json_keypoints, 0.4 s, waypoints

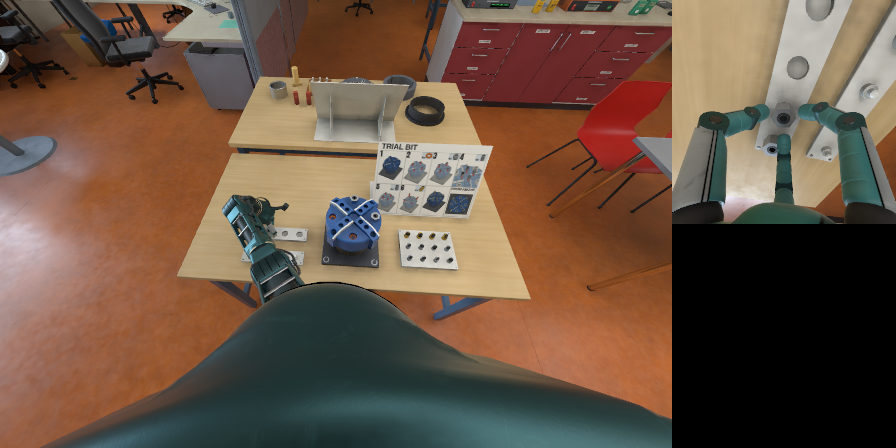R 575 219 49, 0 0 -100, -92 38 0, 40, tips 0 -29 152, 25 14 152, -25 14 152. Camera 98 -6 816, 53 -5 -85, -9 -100 0
{"arm": {"points": [575.2, 219.2, 169.0, 602.9, 207.7, 49.0, 547.1, 230.8, 49.1], "thumb": [0.0, -28.6, 152.2], "index": [24.6, 14.2, 152.2], "middle": [-24.5, 14.2, 152.4]}}

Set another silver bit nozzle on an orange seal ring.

{"arm": {"points": [575.4, 218.4, 156.2, 603.2, 207.0, 36.2, 547.6, 230.0, 36.2], "thumb": [0.0, -28.4, 152.4], "index": [24.3, 14.1, 152.3], "middle": [-24.3, 14.0, 151.8]}}
